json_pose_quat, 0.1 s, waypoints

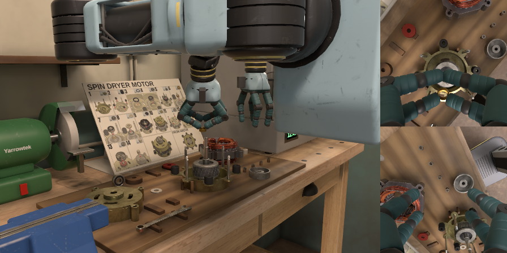R 377 -253 164, 0 -1 -100, -87 50 -1, 65, tips 19 -40 131, 19 41 131, -19 41 131, -19 -40 131. L 414 -72 162, 21 -26 -94, -78 -63 0, 0, tips 19 6 109, 19 -7 109, -19 -12 110, -19 11 109. Base. Camera -135 573 318, 67 -72 -18, -74 -68 0
{"right": {"position": [0.377, -0.253, 0.164], "rotation": [0.002, 0.500, -0.866, 0.004], "gripper": 0.065, "thumb": [0.019, -0.040, 0.131], "index": [0.019, 0.041, 0.131], "middle": [-0.019, 0.041, 0.131], "ring": [-0.019, -0.040, 0.131]}, "left": {"position": [0.414, -0.072, 0.162], "rotation": [0.072, 0.888, -0.427, 0.153], "gripper": 0.000, "thumb": [0.019, 0.006, 0.109], "index": [0.019, -0.007, 0.109], "middle": [-0.019, -0.012, 0.110], "ring": [-0.019, 0.011, 0.109]}, "base": [0.000, 0.000, 0.000]}

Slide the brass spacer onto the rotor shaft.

{"right": {"position": [0.377, -0.252, 0.164], "rotation": [0.000, 0.499, -0.867, -0.001], "middle": [-0.019, 0.040, 0.131]}, "left": {"position": [0.417, -0.087, 0.149], "rotation": [0.074, 0.888, -0.427, 0.152], "gripper": 0.001, "thumb": [0.019, 0.004, 0.108], "index": [0.019, -0.005, 0.108], "middle": [-0.019, -0.009, 0.108], "ring": [-0.019, 0.008, 0.108]}, "base": [0.000, 0.001, 0.001]}
